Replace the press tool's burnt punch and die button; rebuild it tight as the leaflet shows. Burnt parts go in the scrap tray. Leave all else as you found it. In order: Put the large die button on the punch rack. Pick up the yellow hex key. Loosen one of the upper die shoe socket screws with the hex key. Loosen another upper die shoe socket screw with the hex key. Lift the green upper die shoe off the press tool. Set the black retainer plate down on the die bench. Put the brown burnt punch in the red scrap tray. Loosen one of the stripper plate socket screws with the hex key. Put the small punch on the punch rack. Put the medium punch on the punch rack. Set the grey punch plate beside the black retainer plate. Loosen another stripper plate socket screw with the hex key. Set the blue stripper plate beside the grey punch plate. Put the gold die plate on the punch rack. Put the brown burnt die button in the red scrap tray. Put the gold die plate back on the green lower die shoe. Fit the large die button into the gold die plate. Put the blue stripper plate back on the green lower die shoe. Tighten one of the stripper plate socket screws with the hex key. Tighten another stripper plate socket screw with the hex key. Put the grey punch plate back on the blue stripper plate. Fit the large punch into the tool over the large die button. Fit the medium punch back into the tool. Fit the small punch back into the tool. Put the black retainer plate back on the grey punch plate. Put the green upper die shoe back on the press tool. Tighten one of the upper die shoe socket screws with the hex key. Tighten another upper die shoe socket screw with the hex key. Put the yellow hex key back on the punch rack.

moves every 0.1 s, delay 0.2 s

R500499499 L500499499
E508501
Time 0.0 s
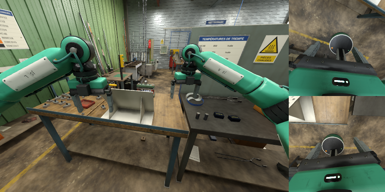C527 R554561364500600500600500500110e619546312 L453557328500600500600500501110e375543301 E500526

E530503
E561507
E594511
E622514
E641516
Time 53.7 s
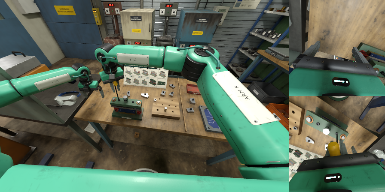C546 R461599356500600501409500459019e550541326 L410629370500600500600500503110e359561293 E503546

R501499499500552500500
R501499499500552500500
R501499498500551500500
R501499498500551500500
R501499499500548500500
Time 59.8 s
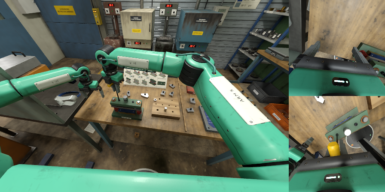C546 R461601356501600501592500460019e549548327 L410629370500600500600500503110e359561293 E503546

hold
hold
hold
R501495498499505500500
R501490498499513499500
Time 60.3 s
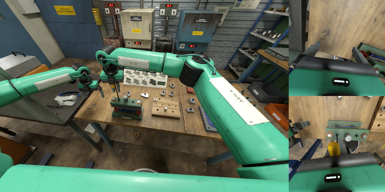C546 R461601356500600501600500507019e550549328 L410629370500600500600500503110e359561293 E503546

R501491498500529499500
R501496498500543500500
R502498498500550500500
R502499498500551500500
R501499498500551500500
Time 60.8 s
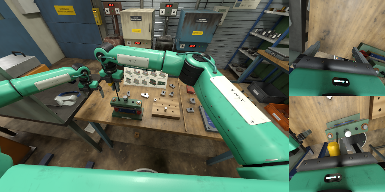C546 R461599356500600500595500467019e550547327 L410629370500600500600500503110e360561293 E503546

R501499498500551500500
R502499498500552500500
R502499498500552500500e499494499
R501499498500551499500
R501499498500551499500
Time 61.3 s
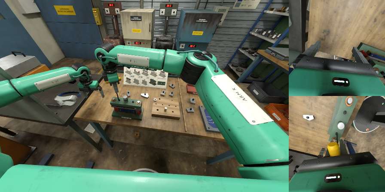C546 R461599355500600500528500404019e550545327 L410629370500600500600500503110e360561293 E503546

R501499499500551500500
R501499499500552500500
R501499499500551500500
R501499498500551500500
R502499498500552499500
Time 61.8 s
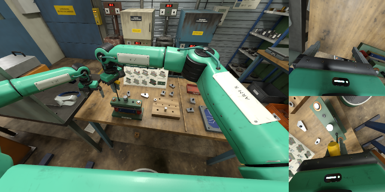C546 R461599355500600500439500421019e550542326 L410629370500600500600500503110e359561293 E503546

R501499498500551499500
R501499499500551500500
R501499499500552500500
R502499499500551500500
R501499498500551499500
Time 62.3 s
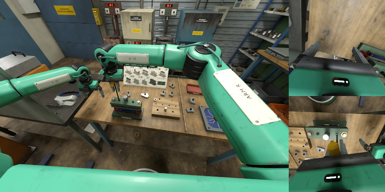C546 R461599355500600500400500504019e550538326 L410629370500600500600500503110e360561293 E503546

R501499498500552499500
R500498498500548500500
R501498499500530500500
R502499499499511500500
hold
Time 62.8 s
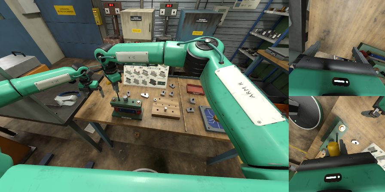C546 R461599355500600501444500583019e549534325 L410629370500600500600500503110e360561293 E503546

hold
R501504499501500500500
R500508500
R500506499
hold
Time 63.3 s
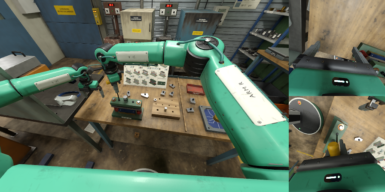C546 R461599355500600500452500588019e549534325 L410629370500600500600500503110e359561293 E503546

R501506499
hold
R501505499
R501501499
R501497499
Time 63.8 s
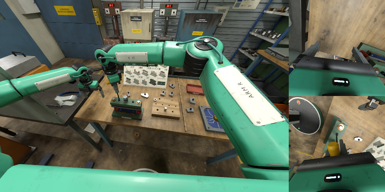C546 R461600356501600501452500588019e548535325 L410629370500600500600500503110e359561294 E503546

R501496499
hold
hold
hold
hold
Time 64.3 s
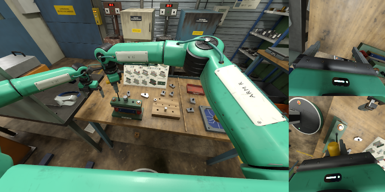C546 R461599356501600500452500588019e548534325 L410629370500600500600500503110e359561293 E503546

hold
hold
R501504499500501501500
R501508499
R501506499
hold
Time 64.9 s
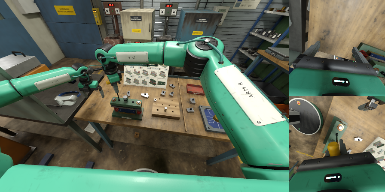C546 R461600356500600500453500588019e549535325 L410629370500600500600500503110e360561293 E503546

hold
R501501499500478500500
R501501499500457500500
R501501499500448501500
R501501499501447501500
R501501499501446501500
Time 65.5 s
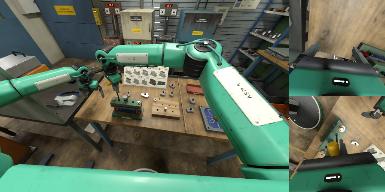C546 R461601356500600500429500570019e549537325 L410629370500600500600500503110e359561293 E503546

R501501499501446500500
R501501500501447501500
R501501500501447501500
R502501500501447501500
R501501500502446501500
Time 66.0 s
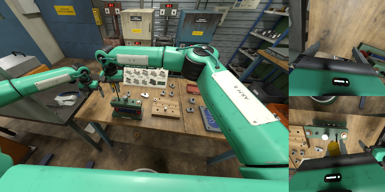C546 R461601356500600499402500480019e549541326 L410629370500600500600500503110e359561294 E503546

R501501500501447501500
R500501501501447502500
R500501501501447502500
R500501500502446502500
R499501499501446502500
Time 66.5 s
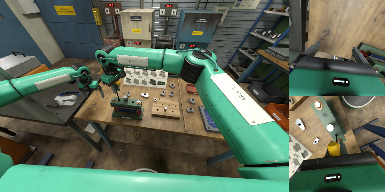C546 R461601356501600499461499408019e549544327 L410629370500600500600500503110e359561294 E503546

R499501499501447502500
R499501499500446502500
R499501499500446502500
R499501498500447502500
R500501498500446502500
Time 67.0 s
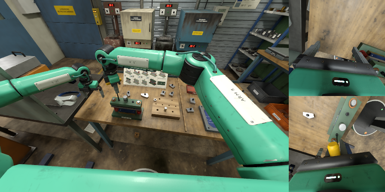C546 R461601356501600500555500416019e549546327 L410629370500600500600500503110e359561293 E503546

R500501498500446502500
R500501498500450501500
R500501498500468500500
hold
R501501498
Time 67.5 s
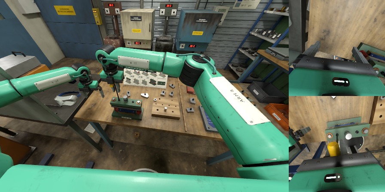C546 R461601356500600501600500496019e550548327 L410629370500600500600500503110e359561293 E503546

hold
R501500498
R501495498500505500500
R501490498500513500500
R501491498499529500500
R501496498499543500500
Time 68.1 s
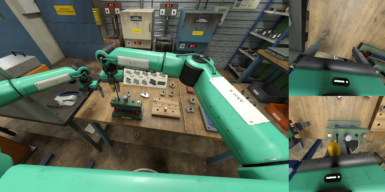C546 R461600356500600500600500504019e550548327 L410629370500600500600500503110e359561293 E503546

R501499499500550500500
R501499499500551500500
R502499499500552500500
R502499499500551500500e499494499
R501499499500551500500
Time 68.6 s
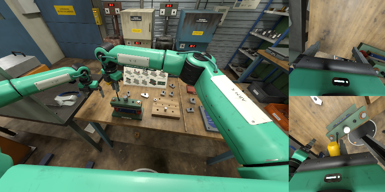C546 R461598356500600500576500435019e550546327 L410629370500600500600500503110e359561293 E503546

R501498498499551499500
R501499498499551499500
R501499499500551500500
R501499499500552500500
R501499498500552500500
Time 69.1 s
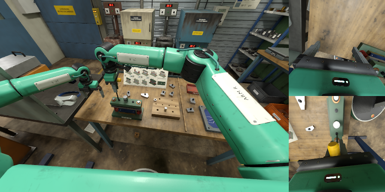C546 R461598356500600500491500400019e550543327 L410629370500600500600500503110e359561293 E503546

R501499498500552499500
R501499499500551499500
R501499499500551500500
R501499499500551500500
R502499499499551500500
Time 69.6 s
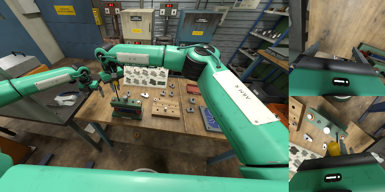C546 R461598356500600500414500450019e549540326 L410629370500600500600500503110e359561293 E503546

R501499498499552499500
R501499498500552499500
R501499498500551499500
R501499499500551500500
R501498499500548500500
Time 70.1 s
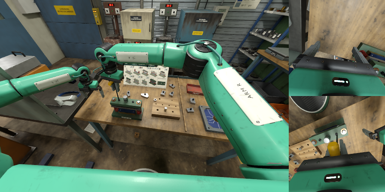C546 R461599356500600500409500542019e549536325 L410629370500600500600500503110e359561293 E503546

R502499498499530500500
R501499498499511500500
R501499499500502500500
hold
hold
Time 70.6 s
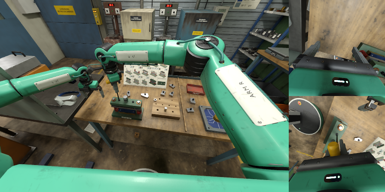C546 R461599356500600500452500588019e548534325 L410629370500600500600500503110e359561293 E503546

R502503498
R502507497
R502506498
hold
hold
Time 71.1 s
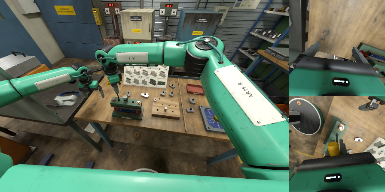C546 R461600356500600500453500588019e548534325 L410629370500600500600500503110e359561293 E503546

R501501499500479500500
R501501499500457501500
R501501499500448501500
R501501499501447501500
R501501499501446501500
R501501499501446501500
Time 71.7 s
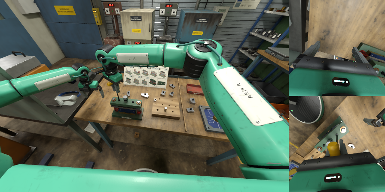C546 R461600356500600500417500555019e549537325 L410629370500600500600500503110e359561293 E503546

R500501500501447501500
R500501500501447501500
R500501500501447501500
R500501500501446501500
R500501500501446502500
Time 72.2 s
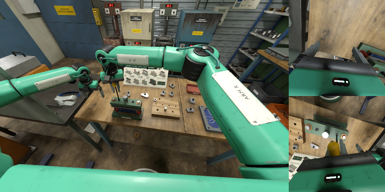C546 R461600356500600499408500462019e549541326 L410629370500600500600500503110e359561294 E503546

R500501500501447502500
R500501500501446502500
R499501500501446502500
R499501500501447502500
R499501499501447502500
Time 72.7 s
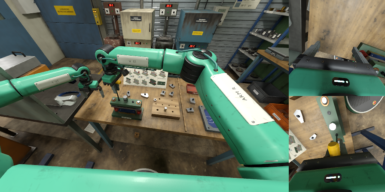C546 R461600356501600499480500402019e549544327 L410629370500600500600500503110e359561293 E503546

R500501499500446502500
R500501498500446502500
R500501498500446502500
R500501498500447502500
R500501498500447501500
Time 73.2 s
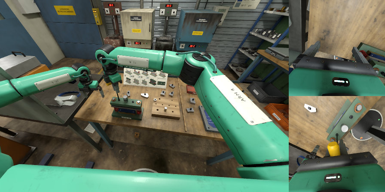C546 R461600356501600500570500429019e549546327 L410629370500600500600500503110e359561293 E503546

R500501498500450501500
R500501498500468500500
R500501498500488500500
hold
R501501498
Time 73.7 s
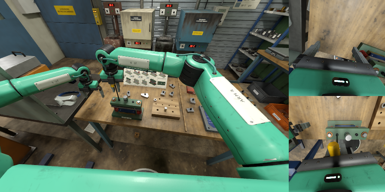C546 R461600356500600500600500505019e550548327 L410629370500600500600500503110e359561293 E503546

R501500498
R501495498499505500500
R501490498499513500500
R501491498500529500500
R502495498500543500500
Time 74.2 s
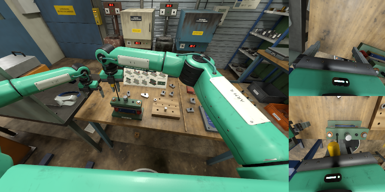C546 R461599356500600500600500501019e550548327 L410629370500600500600500503110e359561293 E503546

R502499498500550500500
R501499498499551500500e498494499
R501499498499551500500
R501499498500551499500
R501499498500552499500
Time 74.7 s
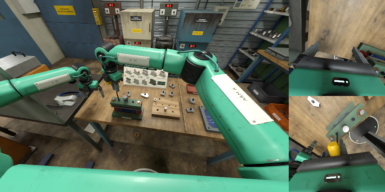C546 R461598356500600500569500428019e550545327 L410629370500600500600500503110e359561293 E503546

R501499498500552500500
R502499498500551500500
R502499499500551500500
R501499499500551500500
R501499499500552499500
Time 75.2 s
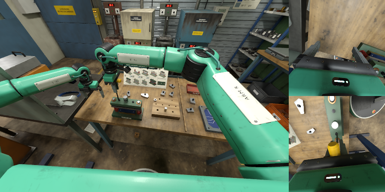C546 R461598355500600500481500402019e550542327 L410629370500600500600500503110e359561293 E503546

R501499498499552499500
R501499498499551500500
R501499498500551500500
R501499499500551499500
R501499499500552499500
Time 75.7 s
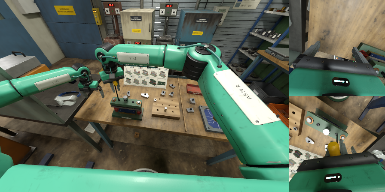C546 R461599355500600500409500458019e550539326 L410629370500600500600500503110e360561293 E503546

R501499499500552500500
R501499498500551500500
R502499498499551499500
R501498498499552499500
R501499499500548500500
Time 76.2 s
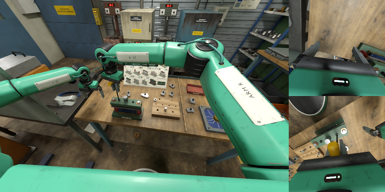C546 R461599355500600500413500550019e549536325 L410629370500600500600500503110e359561293 E503546

R501499499500530500500
R502499499500511500500
R501499499500502500500
hold
R501499498
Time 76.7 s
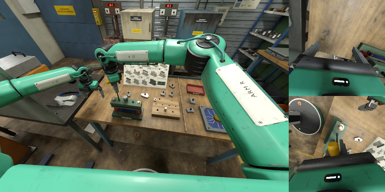C546 R461599355500600500453500588019e549533324 L410629370500600500600500503110e359561293 E503546

R502503498
R502507498
R501506499
hold
hold
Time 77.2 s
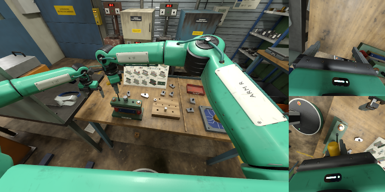C546 R461601355500600500453500588019e549534325 L410629370500600500600500503110e359561293 E503546

hold
R501501499500477500500
R501501499500455501500
R501501499500445501500
R501501499500444501500
R500501499501443501500
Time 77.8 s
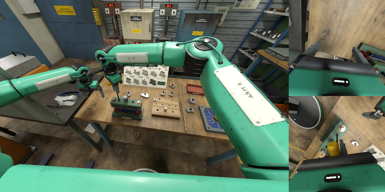C546 R461601356500600500428500569019e548535325 L410629370500600500600500503110e360561293 E503546

R500501500500444501500
R500501500500444501500
R500501500501444502500
R501501500501443502500
R501501500501444502500
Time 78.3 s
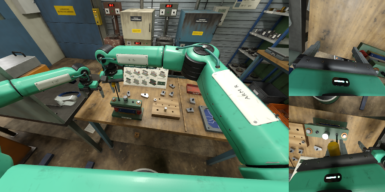C546 R461601356501600499403501474019e549540326 L410629370500600500600500503110e359561294 E503546

R500501500501444502500
R500501500501444502500
R499501500501443502500
R499501500501443502500
R499501500501444502500
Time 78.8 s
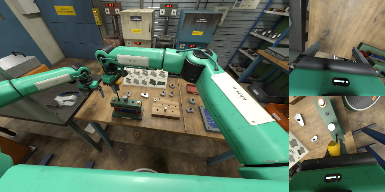C546 R461601356501600499472500404019e549543327 L410629370500600500600500503110e359561294 E503546

R499501499500444502500
R499501499500444502500
R499501498500443502500
R500501498500443502500
R500501498500444502500
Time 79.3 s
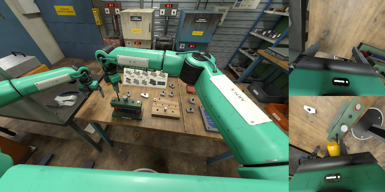C546 R461601356501600500568499426019e549546327 L410629370500600500600500503110e359561293 E503546

R500501498500444501500
R500501498500443501500
R501501498500443501500
R501501498500444501500
R501500499500444500500
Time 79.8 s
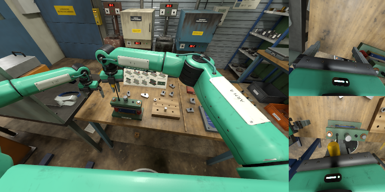C546 R461600356500600501598500520019e550548327 L410629370500600500600500503110e359561293 E503546

R501500499500447500500
R501501499500466500500
hold
R501501499501498500500
hold
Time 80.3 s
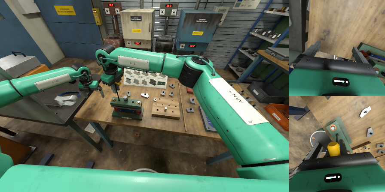C546 R461600356500600499545500589019e550550328 L410629370500600500600500503110e360561293 E503546

R501500499500501500500
R501495499500506500500
R501490499500514500500
R501491498500530500500
R502495498500545500500
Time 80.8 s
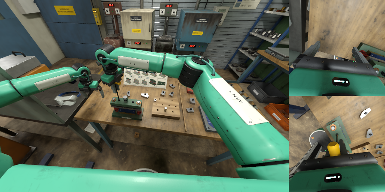C546 R461600356500600500547500588019e550549327 L410629370500600500600500503110e360561293 E503546

R502498498500553500500
R501499498500554500500
R501499498499554500500
R501499498499554500500e497494499
R502499498500555499500
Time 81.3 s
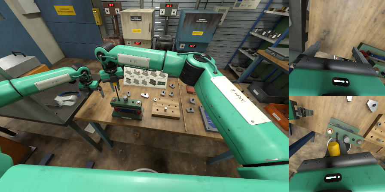C546 R461598356500600500596500529019e550547327 L410629370500600500600500503110e359561293 E503546

R502499498500554499500
R501499498500554500500
R501499499500555500500
R501499499499554500500
R501499498499554500500
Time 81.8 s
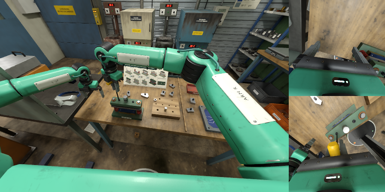C546 R461598355500600500576500435019e550543327 L410629370500600500600500503110e359561293 E503546

R501499498500554500500
R501499498500555499500
R501499499500555499500
R501499499500554500500
R501499499500554500500
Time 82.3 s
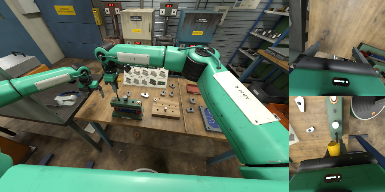C546 R461598355500600500485500401019e550541326 L410629370500600500600500503110e359561293 E503546

R502499498500555500500
R501499498500555499500
R501499499499554499500
R501499499499554500500
R501499499500554500500
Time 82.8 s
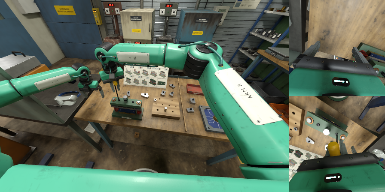C546 R461598355500600500408500460019e550537326 L410629370500600500600500503110e359561293 E503546

R502499498500554499500
R501498498500555499500
R501499498499555500500
R501499499499550500500
R502499499500532500500
